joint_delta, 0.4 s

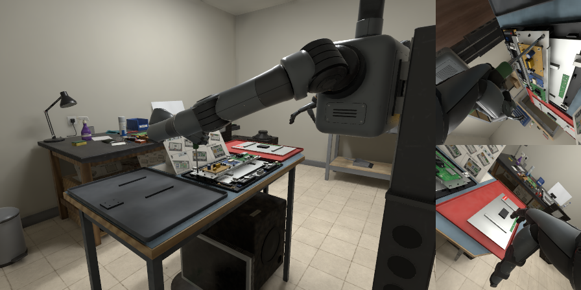R joints 79 120 -102 114 109 -29 -13, 470 -515 183, 0 0 -100, 98 21 0, 96, tips 17 -26 116, 31 121 114, 6 122 115, -20 122 111. L joints 54 41 -52 41 -48 103 -31, 601 132 174, 18 -96 -24, 93 8 36, 0, tips 23 -36 94, 25 -43 68, 6 -39 66, -13 -35 59. Torso joints 726. Base. Camera -163 804 370, 70 -68 -22, -70 -72 -1

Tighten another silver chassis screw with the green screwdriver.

R500499500500500500500500t500497498i500500501m500500500r500500500 L436554550626518366597500t500499500i500498496m500499493r500498500 B500500500
